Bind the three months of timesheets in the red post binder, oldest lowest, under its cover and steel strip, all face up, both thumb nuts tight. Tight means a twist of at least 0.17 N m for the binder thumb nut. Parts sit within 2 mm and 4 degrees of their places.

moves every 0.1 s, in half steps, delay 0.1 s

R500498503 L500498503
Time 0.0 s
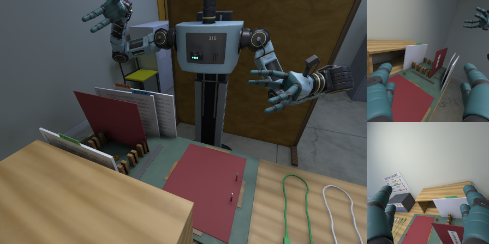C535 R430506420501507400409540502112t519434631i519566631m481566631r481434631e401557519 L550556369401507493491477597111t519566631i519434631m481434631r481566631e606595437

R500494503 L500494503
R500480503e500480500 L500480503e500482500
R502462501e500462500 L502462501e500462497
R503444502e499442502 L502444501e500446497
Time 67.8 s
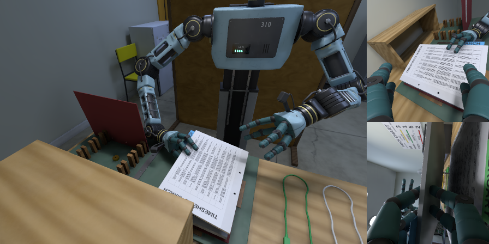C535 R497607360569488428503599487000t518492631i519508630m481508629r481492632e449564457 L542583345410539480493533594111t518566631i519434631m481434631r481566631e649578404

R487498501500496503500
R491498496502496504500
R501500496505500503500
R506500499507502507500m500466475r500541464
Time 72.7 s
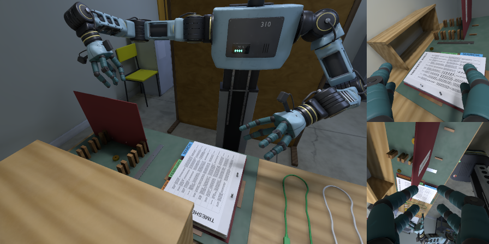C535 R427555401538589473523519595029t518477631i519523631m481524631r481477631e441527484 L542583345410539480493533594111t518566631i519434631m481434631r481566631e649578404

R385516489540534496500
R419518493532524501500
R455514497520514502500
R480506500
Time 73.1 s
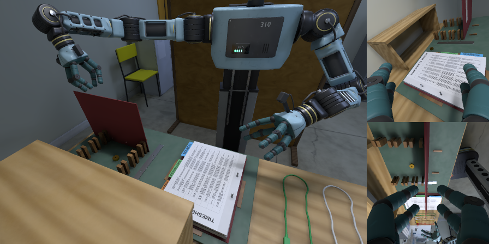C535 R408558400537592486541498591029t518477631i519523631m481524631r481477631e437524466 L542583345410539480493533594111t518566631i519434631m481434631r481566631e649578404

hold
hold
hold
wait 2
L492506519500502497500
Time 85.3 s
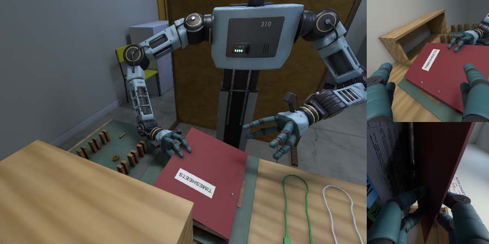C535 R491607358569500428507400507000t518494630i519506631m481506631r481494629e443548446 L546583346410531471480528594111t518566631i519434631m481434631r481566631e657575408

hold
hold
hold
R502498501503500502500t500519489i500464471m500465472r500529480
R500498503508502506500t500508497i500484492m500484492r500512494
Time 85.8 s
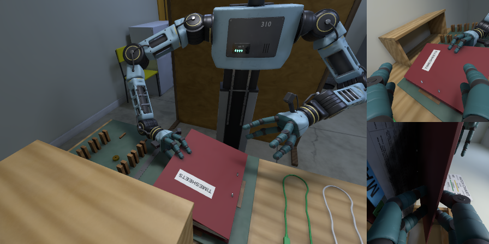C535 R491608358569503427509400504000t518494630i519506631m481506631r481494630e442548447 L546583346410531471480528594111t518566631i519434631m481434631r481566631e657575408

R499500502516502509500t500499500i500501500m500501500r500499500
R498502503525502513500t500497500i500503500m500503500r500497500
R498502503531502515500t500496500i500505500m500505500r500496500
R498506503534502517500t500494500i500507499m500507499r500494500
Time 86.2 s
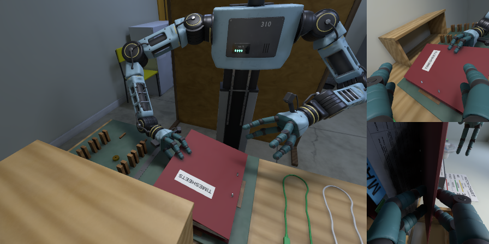C535 R490608358568512427513401496001t518491631i519508632m481509632r481492630e441545448 L546583346409531471480528594111t518566631i519434631m481434631r481566631e657575408

R498508503535502520500t500495500m500505499r500493500
R498510503535502523500t500496500i500503500r500493501
R495512504533500523500t500498500i500501500r500495501
R491512506530500524500r500501501
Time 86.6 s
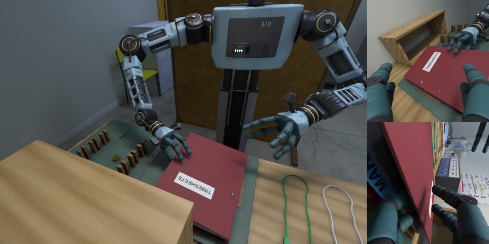C535 R490610358565532431523405477014t518484631i519514631m481514631r481484630e440540450 L546583346409531471480528594111t518566631i519434631m481434631r481566631e657575408

R485510507522500521500t500507497i500490496m500491497r500509497
R480506510516502516500t500516494i500479490m500479491r500521491
R475504511t500522490i500471483m500471483r500529483
R472502515t500515493i500481489m500479488r500521488
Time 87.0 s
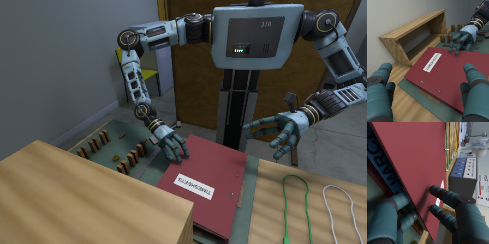C535 R488613359560549437533413465002t518488629i519506628m481507628r481490629e439535450 L546583346409531471480528594111t518566631i519434631m481434631r481566631e657575408

R464500519t500509496i500489495m500486493r500513494
R456500523t500505498i500495498m500492496r500507497
R451496524t500502499i500499499m500496498r500503498
R453490525t500504498i500496498m500492496r500506497
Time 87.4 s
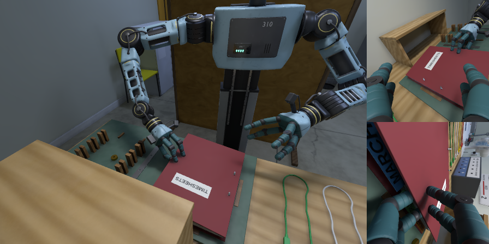C535 R485613361559551437535414463000t518490629i519505628m481507629r481491629e438534451 L547583346409531471480528594111t518566631i519434631m481434631r481566631e658575408

R455480532500498503500t500513494i500483490m500479488r500519489
R464472543504496505500t500522487i500470478m500468476r500531478
R475468556506494512500t500523486i500470477m500467475r500531477
R482470570510490517500t500526484i500470477m500468475r500527479
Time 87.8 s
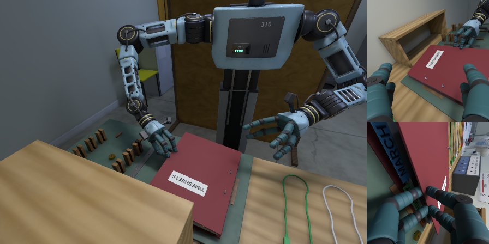C535 R478611365559552438536414463000t519490629i519503627m481504627r481497626e438532457 L547583346409531471480528594111t518566631i519434631m481434631r481566631e657575408

R488476575514484522500
R490482572520480527500
R491490565528476537500r500528479
R486494554535474547500
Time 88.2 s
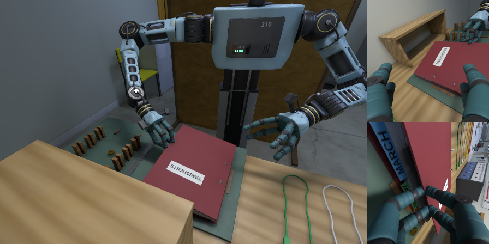C535 R476607374556561445547421460000t518491630i519503627m481505628r481496626e438529468 L546583346409531471480528594111t518566631i519434631m481434631r481566631e657575408

R481500543541472556500
R474504536547474565500
R470508528548476571500t500527482i500471478
R466512523548478577500
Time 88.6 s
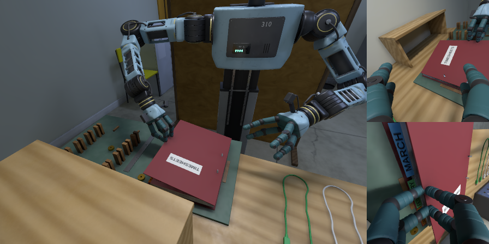C535 R474607382543583466571445456000t519488631i519504627m481504628r481497626e438528469 L547583346409531471480528594111t518566631i519434631m481434631r481566631e657575408

R468512514547482578500t500527483i500471478
R472512505546486580500i500475481m500467474r500529478
R476512500543490577500t500501502i500508507m500501503r500495505
R478512499539492572500m500500502r500496505
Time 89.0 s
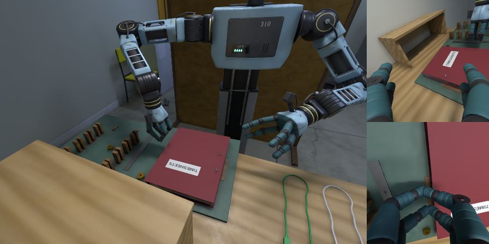C535 R468610386507599493589490456000t518491629i519498624m481505629r481497626e437527455 L546583347410531471480528594111t518566631i519434631m481434631r481566631e657575408

R484510501531496559500t500504500i500506506m500498501
R490508503522498545500t500506499i500503503m500497500r500502501
R495504504513498527500t500510496i500491496m500487494r500512495
Rt500520489i500474484m500472482r500528483
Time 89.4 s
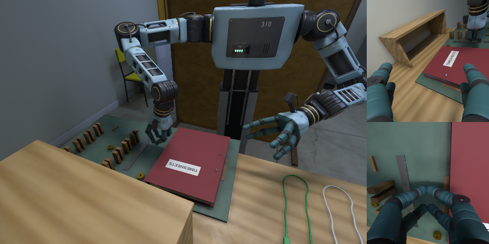C535 R464612386473596512587529460000t518492632i519505631m481506631r481492631e441528438 L546583346410531471480528594111t518566631i519434631m481434631r481566631e657575408

Rt500529480i500462469m500461467r500539468
Ri500463468m500461466r500539467
R500500503502500501500m500462467r500538468
hold
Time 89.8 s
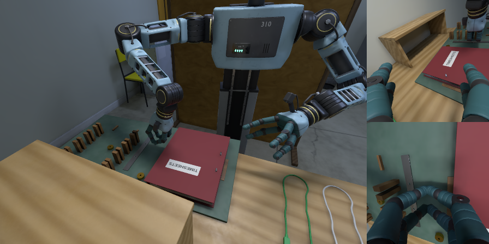C535 R464612386468594514585535462000t518494630i519503630m481504630r481495631e442528435 L546583346410531471480528594111t518566631i519434631m481434631r481566631e657575408

hold
R498496503498498499500t500523484i500468474m500466473r500534473 L499500509502504494500t500495500i500505500m500505500r500495500
R490492503495498497500t500505495i500488491m500487490r500513490 L497502518505508489500
R480484503492496494500t500483501i500517501m500516500r500485500 L492506531512516479500m500505500
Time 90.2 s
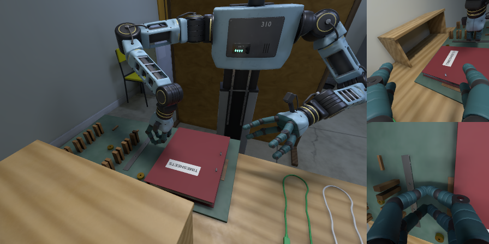C535 R463612386468594514586535462000t518494630i519503630m481504630r481494631e442528435 L546584347410533472481528594110t518563632i519436632m481436631r481564631e657575408

R470480503489496492500t500478501i500528502m500527501r500475501 L489508543518522468500t500496500i500504500m500505500r500496500
R464476506485494490500t500478502 L485512556522526459500t500496500i500504500m500505500r500496500
R458474507484494488500 L483514564522526452500t500496500i500504500m500505500r500496500
R455472507483494490500t500495500 L483516569522524449500t500496500i500504500m500504500r500496500
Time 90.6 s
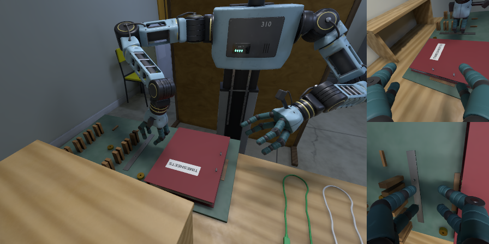C535 R459609386472596507588528462038t518472631i519526631m481526631r481474631e440527442 L544586354414550486497521598099t518558632i519442632m481443631r481559631e656573403

R455472507483494490500 L483518572518522447500t500496500i500504500m500504500r500496500
R454472509483494490500 L482520576514518446500t500496500m500504500r500496500
R456474510481494492500 L483522579510514445500t500496500i500503500m500504500r500496500
R453476511481496492500 L483526582505510445500t500496500i500503500m500504500r500496500
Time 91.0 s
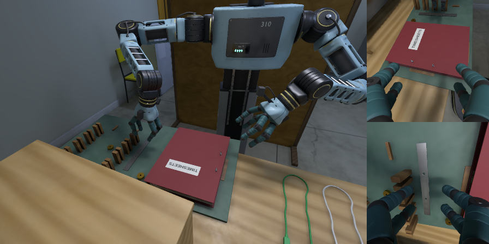C535 R451605387478598497591519463045t518469631i519531631m481531631r481470631e437527455 L541590366432573501513510599090t518553632i519446632m481447631r481554631e649570394

R453480511480496493500 L485528583501508447500t500496500i500503500m500504500r500496500
R452486512480496493500 L488532585497508449500t500496500i500503500m500504500r500496500
R453492513480496493500 L490536586492506453500t500496500i500503500m500505500r500496500
R455500515479496492500 L493542586487506453500t500496500i500503500m500505500r500496500e422504486
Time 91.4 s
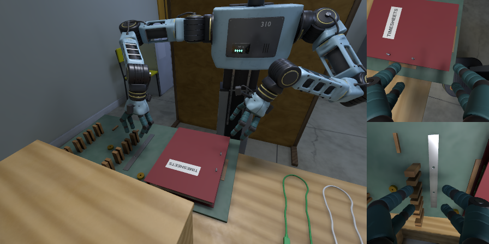C535 R443602388483597486592511464045t518469631i519531631m481531631r481470631e437527467 L539595379456590504519505598082t518548632i519449632m481451631r481550631e638568388

R458510514479498492500 L493548586483504458500t500496500i500503500m500505500r500496500
R463522513480498493500 L495554585480506463500t500496500i500504500m500505500r500496500
R470530511485498494500 L497560584476506468500t500496500m500505500r500496500e434504499
R483538507 L499568580473508473500t500496500i500504500m500505500r500496500e439492493
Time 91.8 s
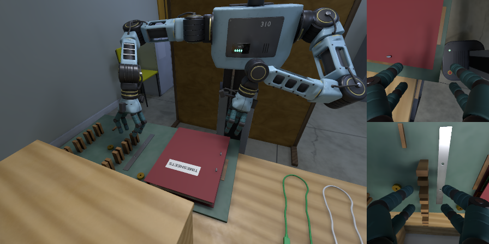C535 R437604390487596475593503464045t518469631i519531631m481531631r481469631e439528476 L538603393477597496524509597074t518543632i519452632m481457631r481545631e626569386

R492542504494500498500 L504578574472508477500t500496500i500504500m500505500r500496500e442484488
R498542503 L505584565473510483500t500496500m500505500r500496500e447484492
R500540503 L504586552477510488500t500496500i500504500m500505500r500496500e450484494
R502532504 L502576531480508493500t500495500i500504500m500505500r500496500e461490499
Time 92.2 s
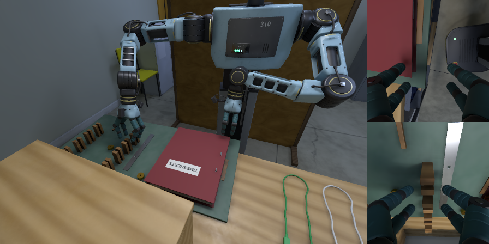C535 R435611390489595472594500465045t518469631i519531631m481531631r481469631e439528477 L539616404489598481530521593066t518538632i519456632m481462631r481541631e616567385

R503524502 L501560513485506497500t500495500i500504500m500505500r500495500
L498548499t500495500m500505500r500495500
R500508497 L495542489t500495500i500509502m500505500r500495500
L494534484507502493500t500495500m500505500r500495500
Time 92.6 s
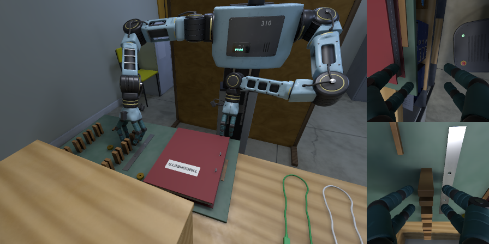C535 R435614391489595471593500465045t518469631i519531631m481531631r481469631e439528475 L539622407487595470532533589070t518533632i519446628m481468631r481536631e611566385

Lt500494500m500505500r500495500
L496528485t500494500i500514504m500505500r500495500
Lt500494500i500509504m500505500r500495500
Lt500494500i500509504m500506500r500494500
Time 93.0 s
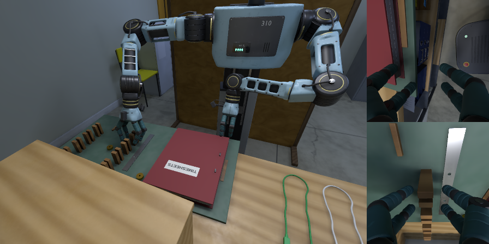C535 R435615391488595471593500464045t518469631i519531631m481531631r481469631e439528474 L538623407486594468532535588064t518526632i519445627m481473631r481531631e611566385

Lt500494500m500506500r500494500
Lt500494500m500506500r500494500
Lt500494500m500506500r500494500
R496504492 Lt500494500m500506500r500494500
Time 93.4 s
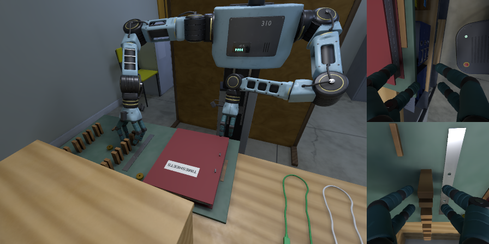C535 R435614391488595471593500464045t518469631i519531631m481531631r481469631e439528474 L538623407486594468532535588058t518518632i519444627m481480631r481524631e611566385

R494506488 Lt500494500m500506500r500494500
R495506487 Lt500494500m500506500r500494500
R495506489 Lt500494500m500506500r500494500
Lt500494500m500506500r500494500
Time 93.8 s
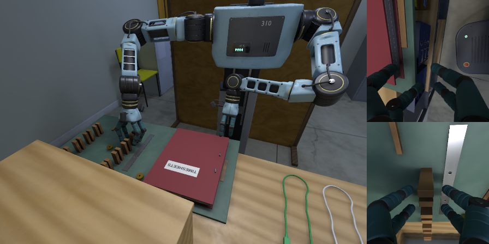C535 R435615390489595471593500464045t518469631i519531631m481531631r481469631e438528474 L538623407486594468532535588050t518511632i519444627m481487631r481518631e611566385

Lt500494500m500506500r500494500
Lm500506500r500494500
Lt500498499r500494499
Lr500494499
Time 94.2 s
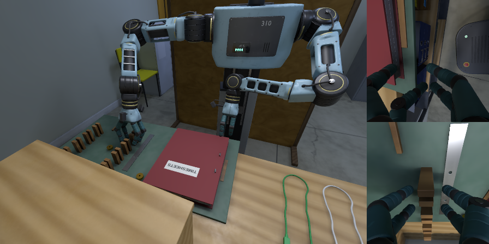C535 R435615390489595471593500464045t518469631i519531631m481531631r481469631e438528473 L538623407486594468532535588044t518505632i519444627m481493631r481511632e611566385

Lm500502500r500494500
Lt500495498i500517504m500508496r500493497
Lt500486493i500534502m500521487r500481489
Lt500479486i500550496m500534475r500469477
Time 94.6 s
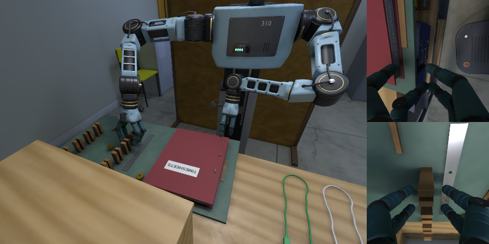C535 R435615390489595471593500464045t518469631i519531631m481531631r481469631e438528473 L538623407486594468532535588041t518502630i519445627m481495631r481507631e611566385

Lt500479484i500559490m500539467r500463469
Lt500488490i500557489r500463469
Lt500497498
Rt500505500i500495500m500495500r500505500 L504532501t500502503r500463469
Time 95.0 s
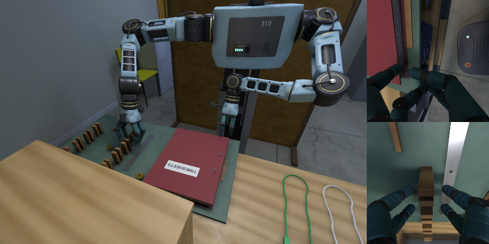C535 R435615390489595471593500464045t518469631i519531631m481531631r481469631e438528473 L538622405485593467531536588011t518480614i519453627m481497630r481506630e611565385

L507522505i500552489
Rt500506500i500495500m500495500r500505500 L507512507r500462469
Rt500506500i500494500m500494500r500506500 L509498511t500499500
Rt500506500i500494500m500494500r500506500 L508488516i500551488e493490493
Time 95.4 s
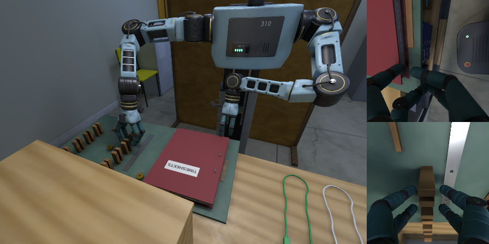C535 R434616389489595471593500464035t518475631i519526631m481526631r481474631e438528473 L537622405486594468532535588010t518482618i519455628m481496630r481506630e611565384

Rt500506500i500494500m500494500r500506500 L510488517i500548487e490484490
Rt500506500i500494500m500494500r500506500 L506480509t500496496i500529488r500460468e488476486
Rt500506500i500494500m500494500r500506500 Li500528488e493480490
Rt500506500i500494500m500494500r500506500
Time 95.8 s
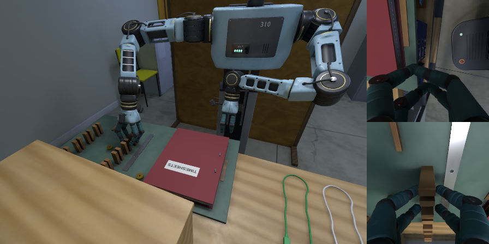C535 R434615390489595471593500464021t518482631i519519631m481519631r481481631e439529474 L539620407490596473534529590000t518486620i519478629m481496630r481505630e610563383

R503500500t500500499i500494500m500494500r500506500 L502498501
Rt500503499i500498499m500498499r500502499 Li500527487
Rt500513495i500484493m500483493r500517493
Rt500524489i500469482m500469482r500533481
Rt500531482i500459471m500459471r500543470
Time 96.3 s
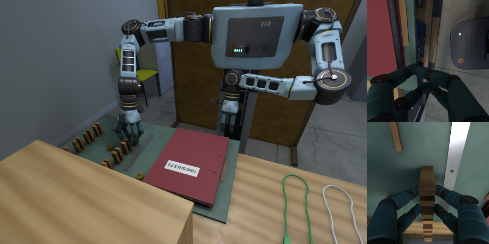C535 R434616390489595471593500464014t518485631i519515631m481515631r481484631e438528474 L539619407491596474534528590000t518487621i519479629m481496630r481505631e609562382

Rr500541470
Rr500541471
hold
Rt500527486i500463475m500463475r500538475 L503502502t500495496i500526488m500536470r500463470
R501500498t500525487i500464477m500464477r500536477 L504504505497500500500t500505503i500521494m500523484r500476484
R501502496t500524487i500466478m500466478r500535478 L504508505496500502500t500517509i500513500m500503497r500495497
R499502494t500523488i500467479m500467479r500534479 L503514507495500504500t500522510i500509502m500494501r500505501
Ri500467480m500467480r500533480 L502524504495500504500
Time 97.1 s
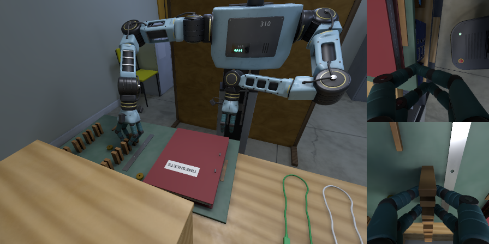C535 R434616389489595471593500464013t518485631i519515631m481515631r481485631e438528473 L539620408491596473534529590000t518492623i519483630m481495631r481506631e609562383

R497504493t500523489i500468481 L502534501r500504500
Rm500468481 L501536496i500501500m500498500r500502500
L497528490
L494518484m500499500
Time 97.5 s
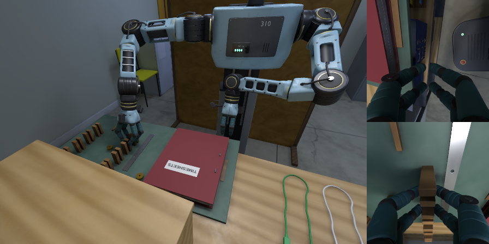C535 R434616389489595471593500464013t518485631i519515631m481515631r481485631e438528473 L539624408489595471533531589004t518510631i519489631m481491631r481510631e609563383

L494508481
R500502493 L496502478
R504502488 L502500477500502500500
R508502481 L510500473
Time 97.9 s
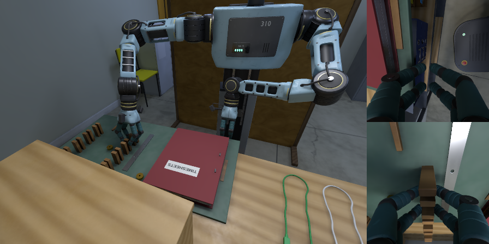C535 R434616389489595471593500464013t518485631i519515631m481515631r481485631e438528473 L538627406489595471533531589004t518510631i519489631m481490631r481510631e609563383

R516502474500502500500 L518500468
R523502467 L524502460500502500500
R530502462500504500500 L528502454500504500500
R534502460 L532502449i500497501m500496501
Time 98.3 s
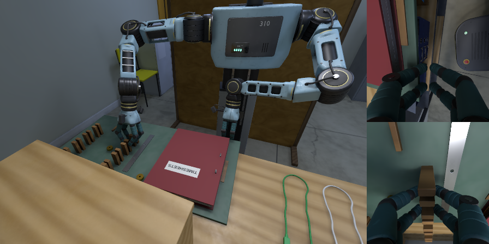C535 R435616388488595472593501464013t518485631i519514630m481514631r481485631e438528470 L539626402489595471535531588002t518510631i519492630m481492630r481510631e612561381

R536502460500504500500 L534502446500504500500i500496501
R536502460501504498500 L534502446500504500500m500494502
R537502462501504498500m500467480r500534479 L533502447500504500500i500495502e543486491
R536502464498504499500 L532502449500504500500i500494502m500493502
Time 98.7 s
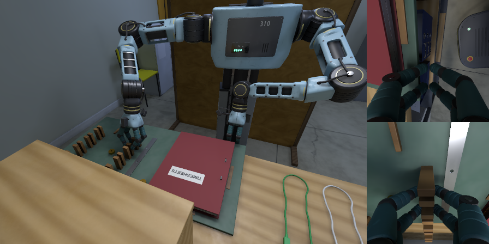C535 R439616382487595472592501462013t518484631i519514630m481514631r481485631e437528464 L544626394488595471537531588001t518510631i519492630m481493630r481510631e619558379

R534502466498504499500 L529502452500504500500m500492503
R531502471498504499500 L526502457i500493503m500491503
R527502473501504498500 L522502462500502500500i500493503
R522502479 L518502468500502500500i500493503m500490503
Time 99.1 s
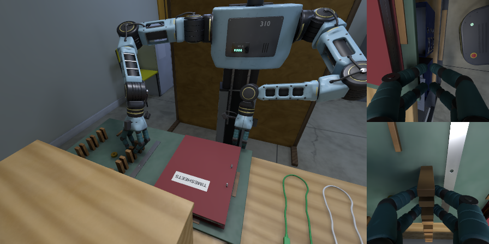C535 R443616377487595472592501460013t518484631i519514630m481514630r481485631e437528459 L548626387487595472539531587002t518510631i519492630m481493630r481510631e626556378

Li500493503
Li500493502m500491503
R511502495498500499500 Lm500491503
hold
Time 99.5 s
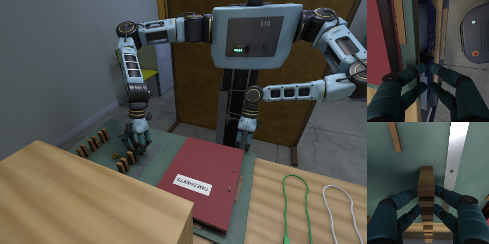C535 R444616375487595473591501459013t518484631i519514630m481514630r481484631e437528456 L550626384487595472540531586004t518510631i519490631m481491630r481510631e628555377

Lm500491503
Rt501520491i500474486m500473485r500529484
R509502494t500508498i500489496m500489496r500512496 L503498495i500493502
R506502495t500499500i500501500m500501500r500499500 L504494501m500490503
R504502501t500497500i500503500m500503500r500497500 L507482507
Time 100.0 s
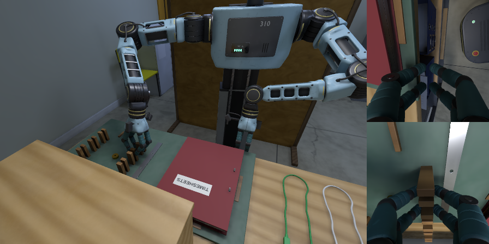C535 R444616375487595473591501459015t518483631i519514630m481514630r481483631e437529456 L550626384487595472540531586005t518510631i519489631m481490631r481510631e628555377

R505500511t500496499i500506500m500505500r500496499 L510466514
R512496535500500500500t500496499i500508500m500508500r500496499 L512446514i500497501
R523490564t500496499r500496499 L516428509i500503499m500501500
R534488586499498502500t500498500i500504501r500498500 L521418491503500507500i500505498m500506498
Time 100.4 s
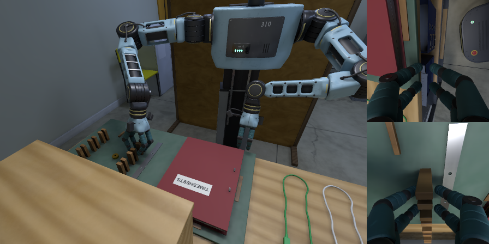C535 R446616377487595473591501459026t518477631i519520630m481520631r481478631e437529458 L552621385487595472540531586010t518510631i519484633m481481633r481510631e630553377

R546490594496496502500t500504501i500497501m500496501r500504501 L524414466504500515500i500505498m500507498
R554494573492496501500t500504501m500496501r500504501 L531424429510498527500m500506498
R559498545489494502500t500505500i500495500m500496500r500505500 L536432398514498539500t500505500i500497500m500498499r500505500
R555504510490496503500t500506500i500495500m500495500 L542440375513496551500t500517500i500484500m500485499r500517500
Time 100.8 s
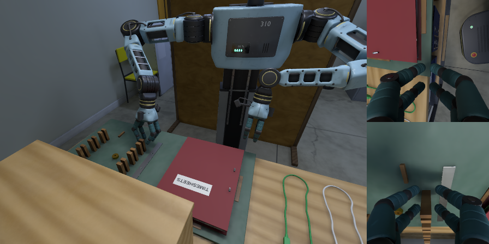C535 R452614390486594469592500460023t518480631i519519631m481519631r481479632e438528471 L555608379478594475536531588006t518511631i519489631m481488631r481510631e639546376

R548508485t500506500i500495500m500494500r500501500 L547444366511494557500t500528500i500473500m500473500r500528500
R536510474497498500500t500505500i500495500r500499500 L547446369507492559500t500535500i500465500m500465500r500536500
R523508475t500506500i500495500m500495500r500499500 L547450376504490560500t500537500i500461500m500461500r500539500
R513504485t500503499i500496499m500496499r500505499 L541458399501490550500t500527500i500468499m500468499r500532499
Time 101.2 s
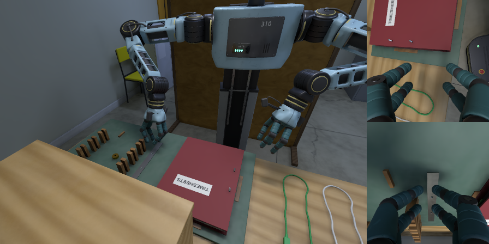C535 R460616388486593466592500462011t518486631i519513631m481513631r481481631e438529469 L561599359452586481524534591067t518543632i519460632m481460632r481540632e660540384

Rt500512495i500483492m500483492r500520493 L532468424498492538500t500517499
Rt500502500i500498500m500498500r500505500 L521480454498494523500
R500500500r500503501
Rt500499501i500500501m500501501r500500501
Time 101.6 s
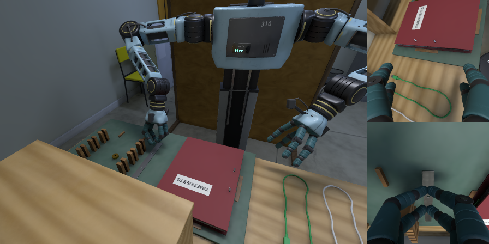C535 R461616387486593466593500462000t518492630i519507629m481506629r481490629e437529466 L565594347436574479513537592111t518566631i519435631m481434631r481566631e668539390

Rt500511495i500484492m500484492r500517492
Rt500499500i500501501m500502501r500501501
hold
Ri500504502
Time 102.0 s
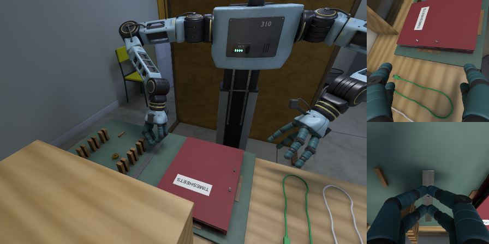C535 R461616387486593466593500462000t518492630i519506630m481506630r481492630e437529466 L565594346436573479512537592111t518566631i519434631m481433631r481566631e669539391

hold
R502498504 L500500503
R504496508i500501500 L499500504
R505494511
hold
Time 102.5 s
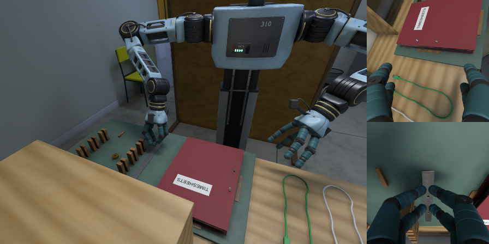C535 R461616387486593466593500462003t518490631i519509631m481509631r481490631e437529466 L565594346436574479512537592111t518566631i519434631m481433631r481566631e669539391

hold
hold
hold
R502508501
R502518501
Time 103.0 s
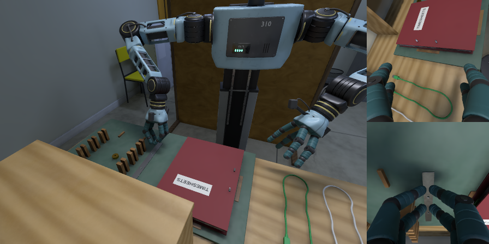C535 R461616388486593466593500462003t518490631i519509631m481509631r481490631e438529467 L565594346436574479512537592111t518566631i519434631m481433631r481566631e669539391

R502528501
R503530502
R504524508
R507514517503500500500
